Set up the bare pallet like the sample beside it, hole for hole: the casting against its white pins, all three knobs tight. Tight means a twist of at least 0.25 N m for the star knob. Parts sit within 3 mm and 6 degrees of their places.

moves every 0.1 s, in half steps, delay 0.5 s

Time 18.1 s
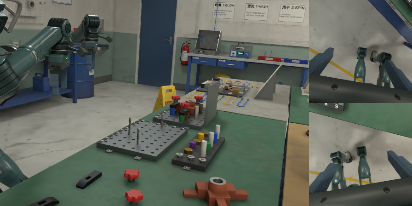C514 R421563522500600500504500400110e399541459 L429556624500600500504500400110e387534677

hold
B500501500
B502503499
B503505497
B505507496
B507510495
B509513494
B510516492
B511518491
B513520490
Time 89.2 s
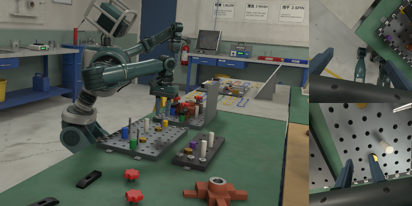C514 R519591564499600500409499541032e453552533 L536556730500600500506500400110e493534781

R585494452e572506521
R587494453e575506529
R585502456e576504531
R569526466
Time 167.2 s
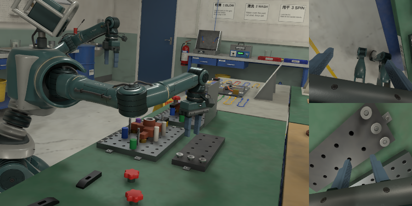C514 R543597519499600500430499429040e486555472 L448556664500600500550500414110e386534690

R509538471500482500500
R504546486
R502544496
R500534500
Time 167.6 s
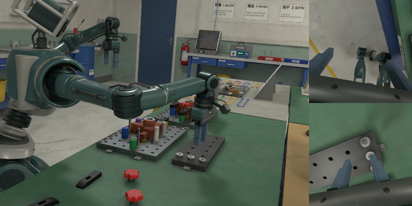C514 R548599505499600500452500413040e483556468 L448556664500600500550500414110e386534690

R500522500
R500510500
hold
hold
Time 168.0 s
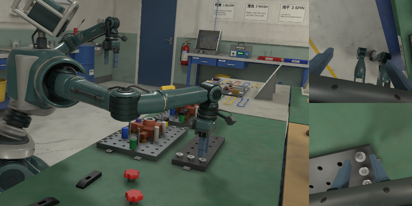C514 R549608501499600500459499409040e482557467 L448556664500600500550500414110e386534690

R499502502500500500493
R499504502500500500460
R499502502
hold
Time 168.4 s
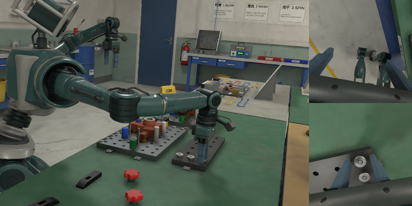C514 R549611501499600500459500409040e482558467 L448556664500600500550500414110e386534690

hold
hold
hold
R500492500
R500484500
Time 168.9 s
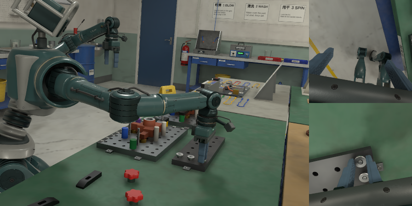C514 R549612501499600500459500409024e482558467 L448556664500600500550500414110e386534690

R500478500
R499474502
R500462504
R498452508
R492454531
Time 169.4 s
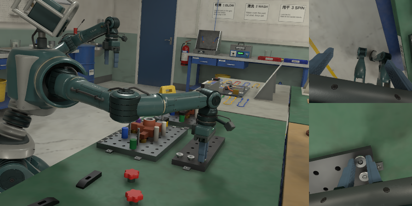C514 R549610501499600500459500409023e482558467 L448556664500600500550500414110e386534690

R483462559
R478476578
R477486586
R475488590e524492533 Le498500499
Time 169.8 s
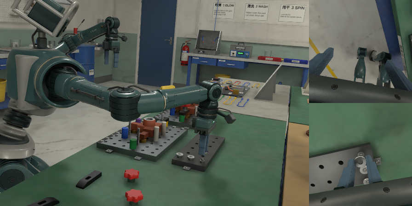C514 R549602502499600500459500409023e483556467 L448556664500600500550500414110e386534690

R474486592
R475486594500500500500
R474488596
R476490593
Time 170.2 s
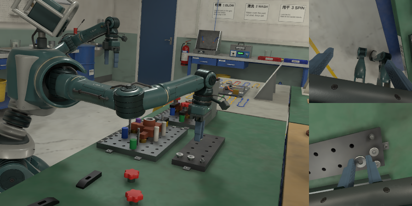C514 R545596517499600500459499409023e487556472 L448556664500600500550500414110e386534690

R473490589
R469492589
R467492588
R465496588
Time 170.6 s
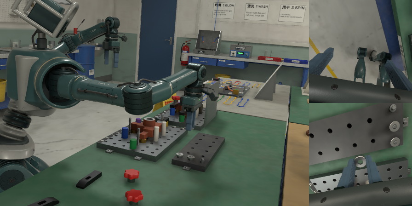C514 R539594538499600499459499409023e493555481 L448556664500600500550500414110e386533690

R462498586
R459502582
R456502579
R459502572
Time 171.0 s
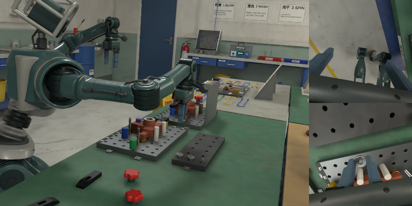C514 R533592557499600499459499409023e498554493 L448556664500600500550500414110e386533690

R466500563e506492549
R473502552
R479504539
R486514524
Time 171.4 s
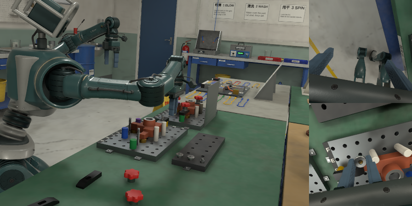C514 R524592575499600499459499409023e501554506 L448556664500600500550500414110e386534690

R494520513
R497524505
R500520500
R500512500
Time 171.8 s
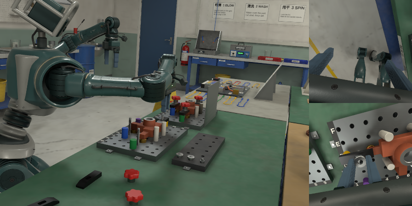C514 R518592587499600499459499409023e502553515 L448556664500600500550500414110e385533690

hold
R500502500
hold
hold
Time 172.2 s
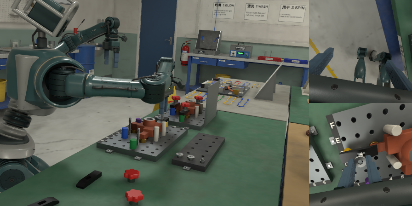C514 R517597589499600500459499409023e502555516 L448556664500600500550500414110e385533690

hold
R499498497
R500498496
R499502497
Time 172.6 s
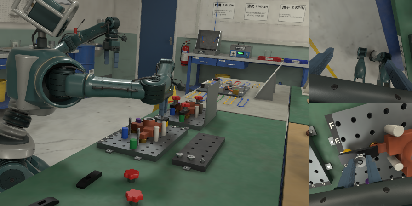C514 R517597588499600500459499409023e502556516 L448556664500600500550500414110e385533690

R498506499
R498508499
R501508498
R500508500
R502508501
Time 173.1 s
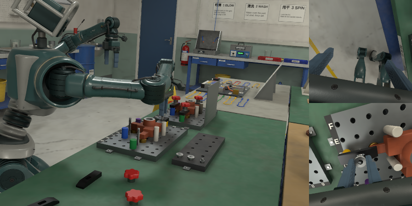C514 R517597588499600500459499409023e502556516 L448556664500600500550500414110e386533690

hold
hold
hold
hold
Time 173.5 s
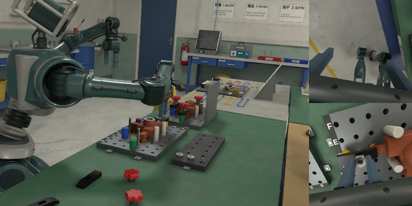C514 R517599588499600500459499409023e502557515 L448556664500600500550500414110e386533690

hold
R500506500
R500512500
R500514500
R500512500
hold
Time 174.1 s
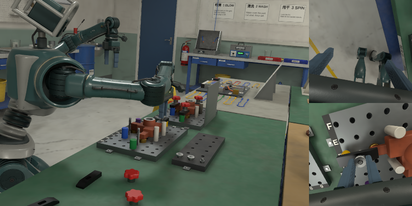C514 R517600588499600500459499409023e502557515 L448556664500600500550500414110e385533690

hold
hold
R500500500500500500515
hold
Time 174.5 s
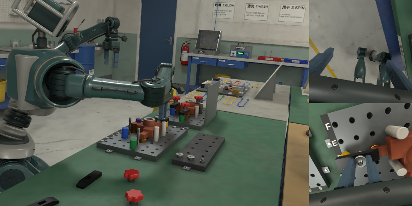C514 R517602588499600500459499409023e502558515 L448556664500600500550500414110e386533690

hold
hold
R500494500
R499484497
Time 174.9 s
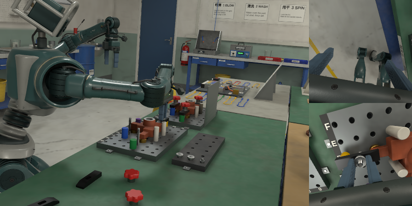C514 R517603588499600500459499409027e502558515 L448556664500600500550500414110e386533690

R498472499
R500464500
R502470501
R502484501
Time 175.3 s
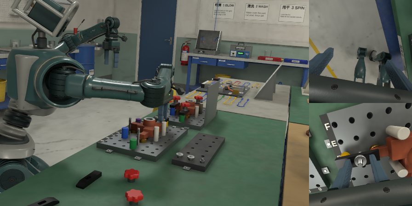C514 R517602588499600500459499409038e502558515 L448556664500600500550500414110e386533690

hold
hold
hold
R503482484500500500524
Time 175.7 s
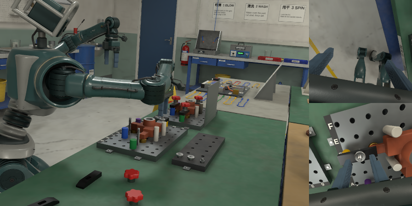C514 R517596588499600500459499409038e502555516 L448556664500600500550500414110e386533690

R506464463
R507458439500506500500e494472446
R504466422500512500500e489468426
R501482410500516500500e483484414
R497498403500518500500e478500412
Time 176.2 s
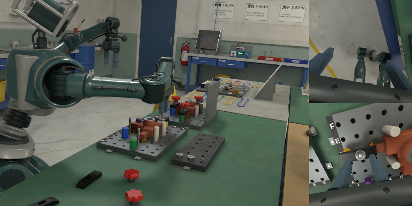C514 R517595588499600499459499409038e502554515 L448556664500600500550500414110e385533690

R495506403500520500500
R493506402499520502500
R493504402499518502500
R495502403499518502500
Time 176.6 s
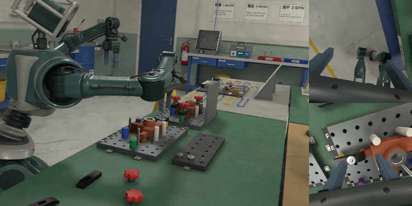C514 R518587573500600500453500412062e500550500 L448556664500600500550500414110e386534690

R496504401498518499500
R494506400498518499500
R493506402499518502500
R495504403499520502500
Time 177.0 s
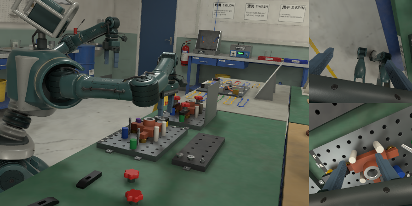C514 R517588552499600500441500419062e492551481 L448556664500600500550500414110e386534690

R493504402500520500500
R492506399500518500500
R489508402498518499500
R485508405497518501500
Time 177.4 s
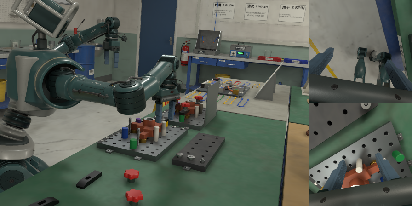C514 R516589531500600500431500428062e480553465 L448556664500600500550500414110e386534690

R480508406499516502500
R476508407500514500500
R470512408500514500500
R468514409500514500500
